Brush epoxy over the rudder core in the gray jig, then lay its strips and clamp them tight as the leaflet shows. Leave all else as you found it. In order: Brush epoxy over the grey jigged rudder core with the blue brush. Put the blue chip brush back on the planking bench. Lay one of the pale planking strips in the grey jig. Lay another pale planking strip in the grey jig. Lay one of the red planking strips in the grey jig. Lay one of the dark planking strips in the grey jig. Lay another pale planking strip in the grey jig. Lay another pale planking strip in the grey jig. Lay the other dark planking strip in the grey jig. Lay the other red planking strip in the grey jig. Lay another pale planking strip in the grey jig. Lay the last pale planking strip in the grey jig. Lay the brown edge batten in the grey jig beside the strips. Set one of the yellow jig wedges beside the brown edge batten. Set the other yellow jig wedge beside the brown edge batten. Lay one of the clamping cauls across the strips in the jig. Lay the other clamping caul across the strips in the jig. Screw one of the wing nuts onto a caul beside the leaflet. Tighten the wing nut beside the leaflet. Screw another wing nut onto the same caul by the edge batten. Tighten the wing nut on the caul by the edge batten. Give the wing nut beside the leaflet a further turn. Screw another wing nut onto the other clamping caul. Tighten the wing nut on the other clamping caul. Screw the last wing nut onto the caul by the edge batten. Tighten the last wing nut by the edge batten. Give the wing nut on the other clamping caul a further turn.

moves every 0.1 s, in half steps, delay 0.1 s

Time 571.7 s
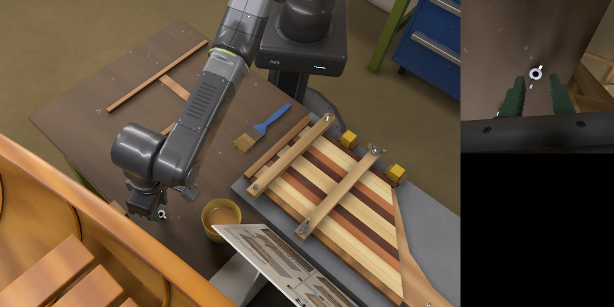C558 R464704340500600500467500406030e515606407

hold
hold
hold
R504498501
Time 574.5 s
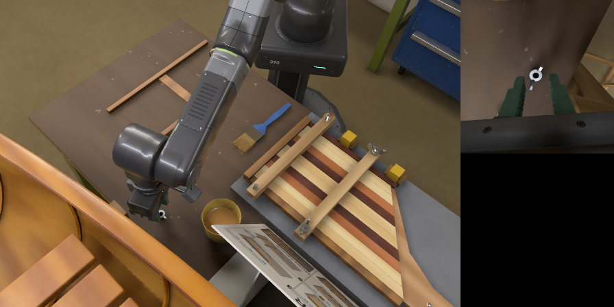C558 R464704340500600500467500406030e515606407

hold
hold
hold
hold
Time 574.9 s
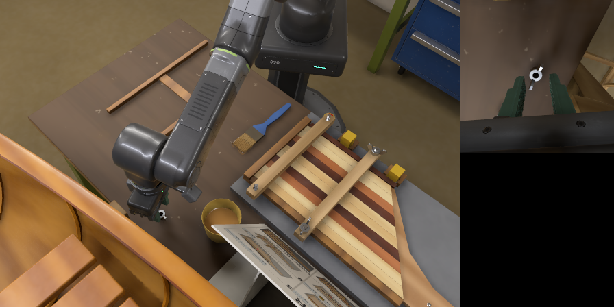C558 R464704340500600500467500406030e515606407

hold
hold
hold
hold
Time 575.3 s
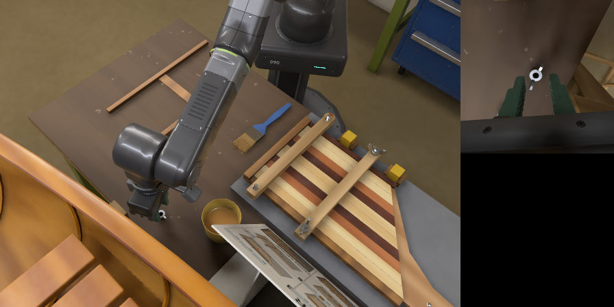C558 R464704340500600500467500406030e515606407

hold
hold
hold
hold
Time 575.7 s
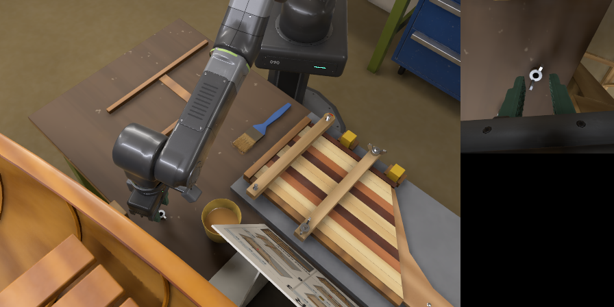C558 R464704340500600500467500406030e515606407

R501506504500502500500
R501514504
R503528503
R502534501
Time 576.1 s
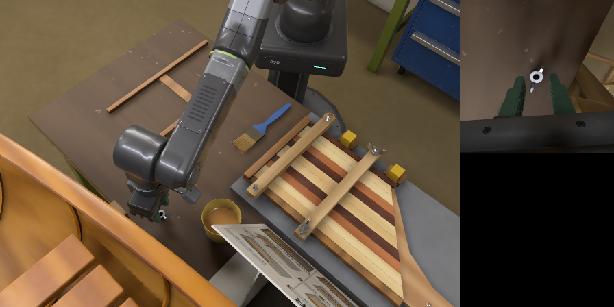C558 R464707340500600500466500406030e515607407

R502524501
R501510502
hold
hold
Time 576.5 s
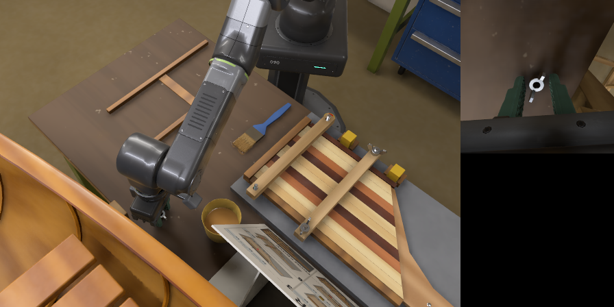C558 R464711340500600500466500406030e514609406

R502498501500500500470
hold
hold
hold
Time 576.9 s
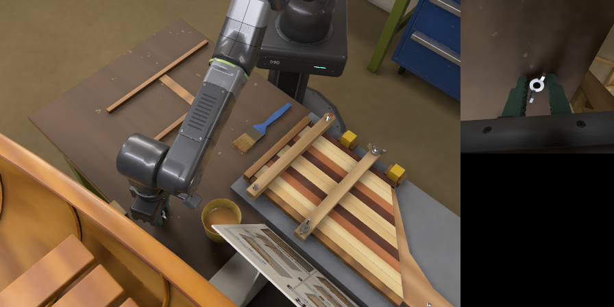C558 R464711340500600500466500406017e514609406

hold
hold
hold
hold
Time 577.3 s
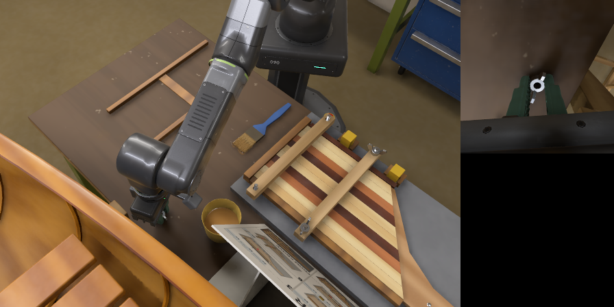C558 R464711340500600500466500406017e514609406

hold
hold
hold
hold
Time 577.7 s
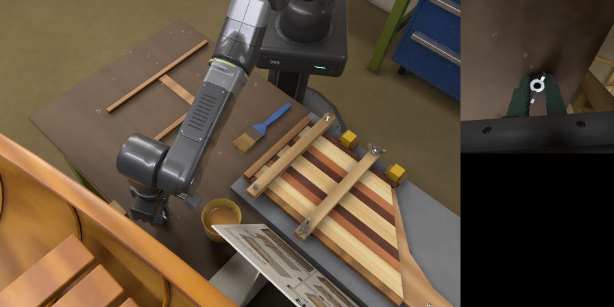C558 R464711340500600500466500406017e514609406

hold
hold
hold
hold
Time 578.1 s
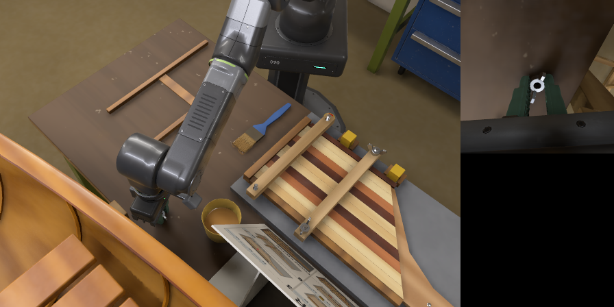C558 R464711340500600500466500406016e514609406

hold
hold
hold
hold
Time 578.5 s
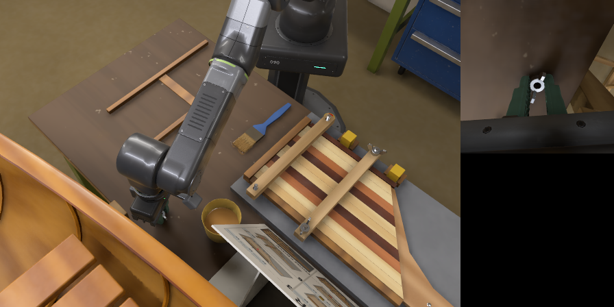C558 R464711340500600500466500406016e514609406

hold
R518480503500496500500
R535462507500486500500
R547448512500464500500
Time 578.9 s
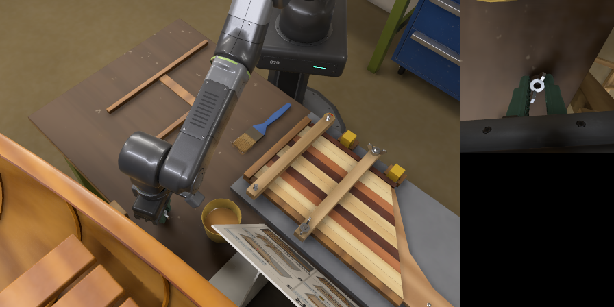C558 R468707340500600500471500404016e517605407

R552444515500442500500
R556442514500432500500
R560446512500432500500
R564454513500432500500
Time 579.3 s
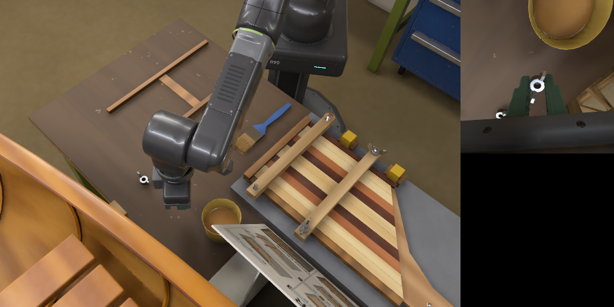C558 R480696343500600500518500402016e525594413

R566462515500430500500
R571472517502430499500
R576480518502432499500
R577490516499432498500
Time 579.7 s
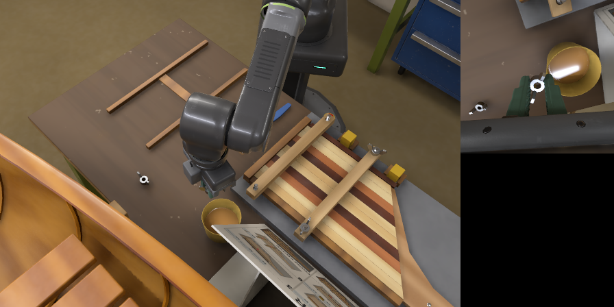C558 R495689346500600501565501424016e533586418

R577496516499432498500
R571504517500442500500
R564506515500454500500
R549508511500474500500
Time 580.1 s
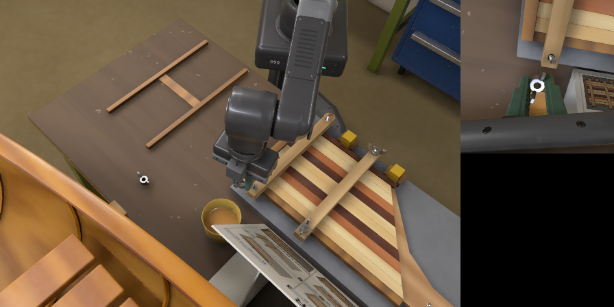C558 R510690349500600500591500459016e541582422

R531508508
R514506506
R505502503499500498500
hold
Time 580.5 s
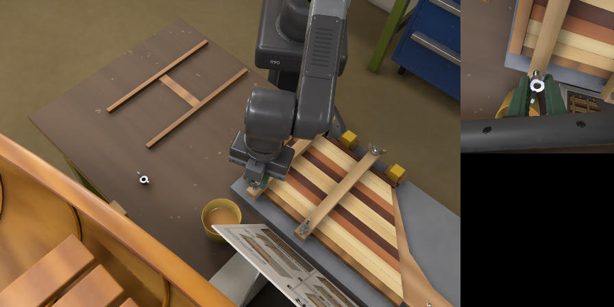C558 R515692350500600500593500462016e543581422

hold
R501498502
hold
hold
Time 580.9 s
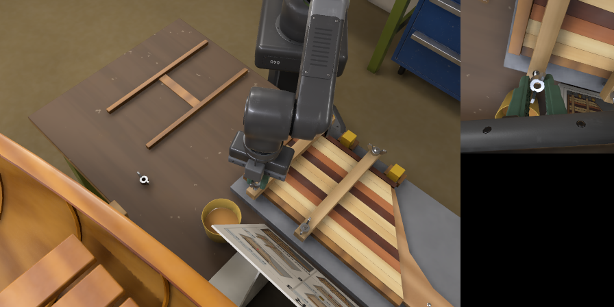C558 R515691350500600500593500462016e543581422

hold
hold
hold
hold
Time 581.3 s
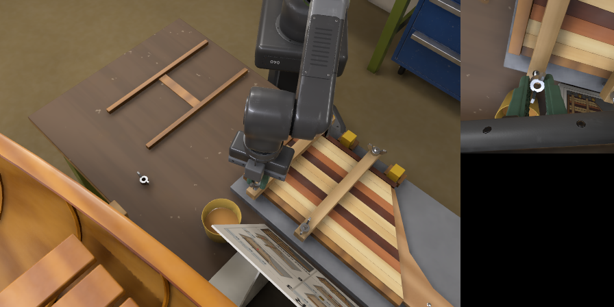C558 R515691350500600500593500462016e543581422

hold
hold
hold
hold
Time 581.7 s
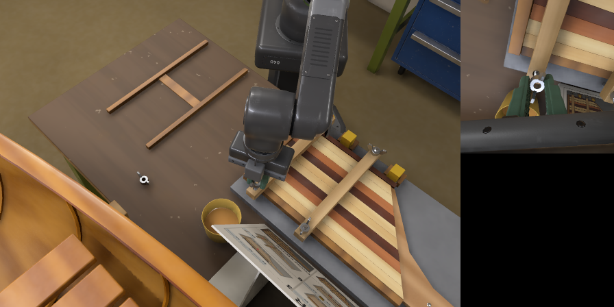C558 R515691350500600500593500462016e543581422

hold
hold
hold
hold
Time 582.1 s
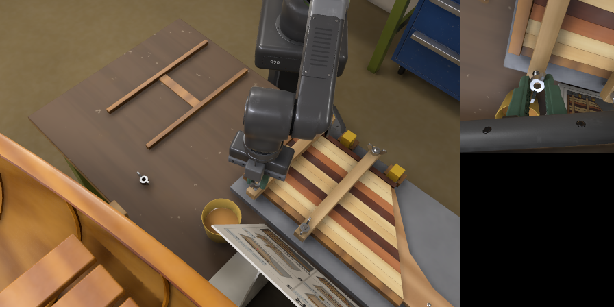C558 R515691350500600500593500462016e543581422

hold
hold
hold
hold
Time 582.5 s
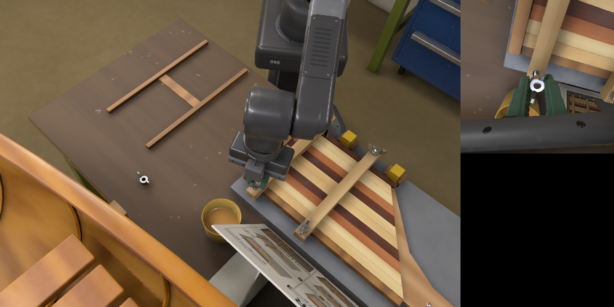C558 R515691350500600500593500462016e543581422

hold
hold
hold
hold
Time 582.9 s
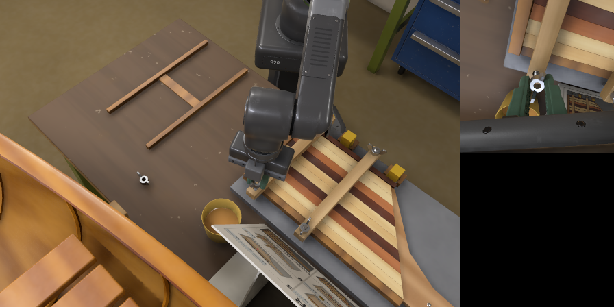C558 R515691350500600500593500462016e543581422

hold
hold
hold
hold
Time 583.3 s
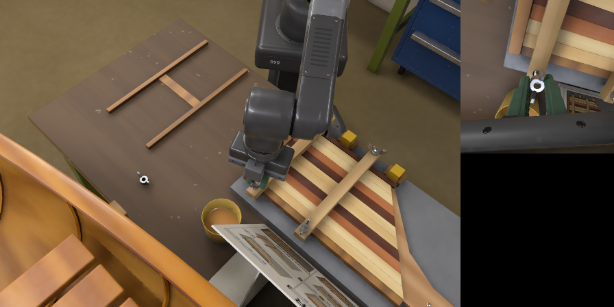C558 R515691350500600500593500462016e543581422

hold
hold
hold
hold
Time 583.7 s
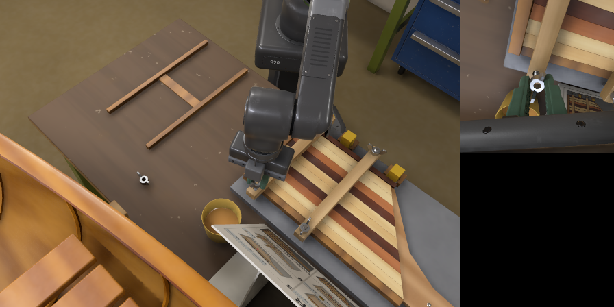C558 R515691350500600500593500462016e543581422

hold
hold
R501502502500504500500
R501506502500508500500
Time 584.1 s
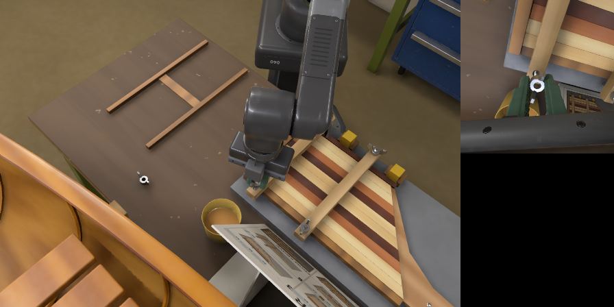C558 R515692350500600500592500461016e543581422

R501506504500508500500
R501506504
R501506502
R500506500
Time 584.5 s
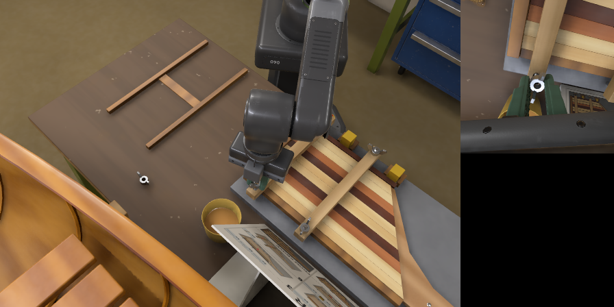C558 R515693351500600500591500458016e543582421

R501506502
R501508502
R501510502
R501510502
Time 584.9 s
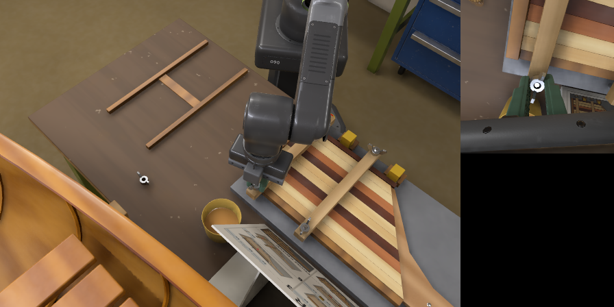C558 R515696350500600500591500458016e543582420

hold
hold
hold
hold
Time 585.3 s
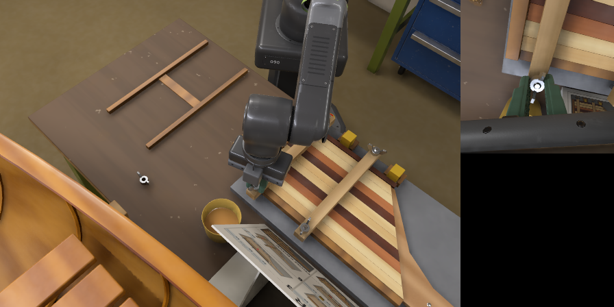C558 R515696351500600500591500458016e543583420

hold
R502502501
hold
hold
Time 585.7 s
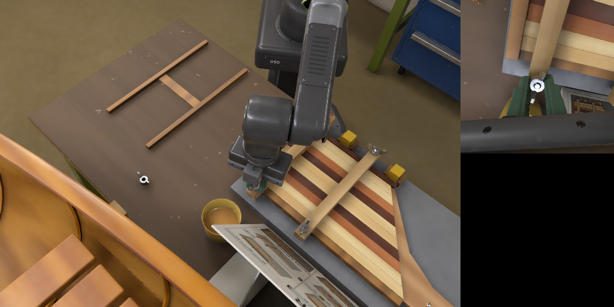C558 R515696351500600500591500458016e543583420

hold
hold
hold
hold
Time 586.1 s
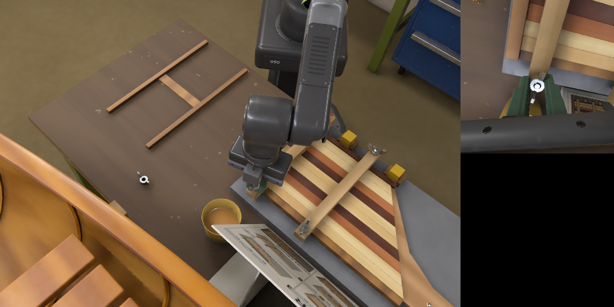C558 R515696351500600500591500458016e543583420

hold
hold
hold
hold
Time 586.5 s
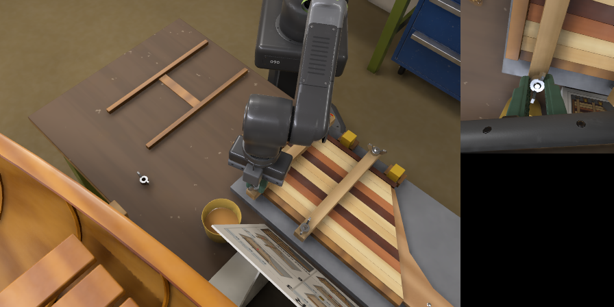C558 R515696351500600500591500458016e543583420

hold
hold
hold
hold
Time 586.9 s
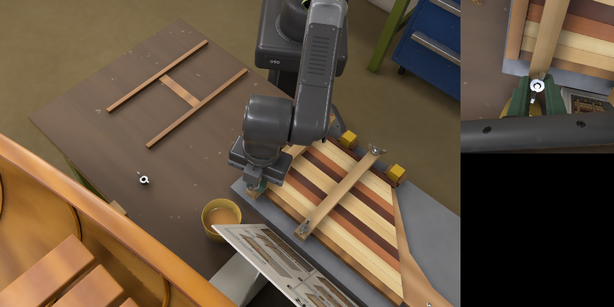C558 R515696351500600500591500458016e543583420

hold
hold
hold
hold
